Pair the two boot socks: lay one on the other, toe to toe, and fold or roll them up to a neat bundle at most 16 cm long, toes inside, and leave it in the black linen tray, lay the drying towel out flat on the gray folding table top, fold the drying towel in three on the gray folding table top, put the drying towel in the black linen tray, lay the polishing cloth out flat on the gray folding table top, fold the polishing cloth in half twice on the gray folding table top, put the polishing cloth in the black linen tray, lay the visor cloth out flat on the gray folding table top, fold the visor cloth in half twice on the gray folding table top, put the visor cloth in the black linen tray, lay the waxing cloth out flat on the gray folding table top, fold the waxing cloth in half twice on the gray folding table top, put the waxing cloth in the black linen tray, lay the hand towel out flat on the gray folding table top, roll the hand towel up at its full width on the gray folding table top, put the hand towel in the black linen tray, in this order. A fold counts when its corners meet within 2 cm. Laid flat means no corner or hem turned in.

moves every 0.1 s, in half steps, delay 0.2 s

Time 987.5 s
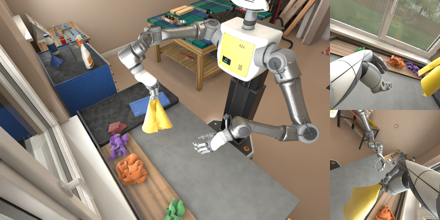C547 R474665430499600495581498441000t518547634i527552635m507552636r489551631e474628526 L529716394431558544554501584035t514475634i525424635m507424635r489424631e663710398

R501498506503486502500t502520491
R502498504t502520491
Rt502520492
Rt502520492
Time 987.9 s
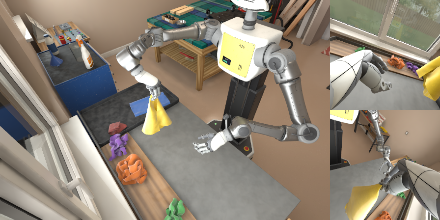C547 R474665431498600497590500456000t518547634i527552635m507552636r489551631e476628520 L529716394431558544554501584035t514475634i525424635m507424635r489424631e663710398

Rt502520492
Rt502520492
Rt502520491
Rt502520491
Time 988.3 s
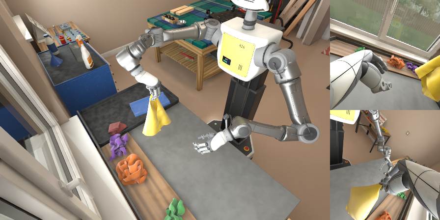C547 R474664431498600498590501456000t518547634i527552635m507552636r489551631e476628519 L529716394431558544554501584035t514475634i525424635m507424635r489424631e663710398

Rt502520491
Rt502520492
Rt502520492
Rt502520492
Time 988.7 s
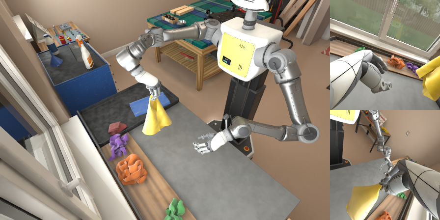C547 R474664431498600498590501456000t518547634i527551635m507552636r489551631e476628519 L529716394431558544554501584035t514475634i525424635m507424635r489424631e663710398

Rt502520492
Rt502520491
Rt502520491
Rt502520491
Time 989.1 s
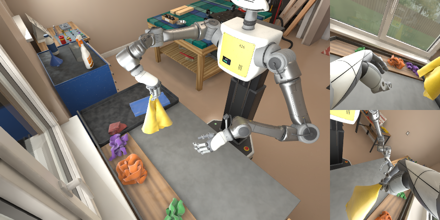C547 R474664431498600498590501456000t518547634i527552635m507552636r489551631e476628519 L529716394431558544554501584035t514475634i525424635m507424635r489424631e663710398

Rt502520492
Rt502520492
Rt502520492
Rt502520492
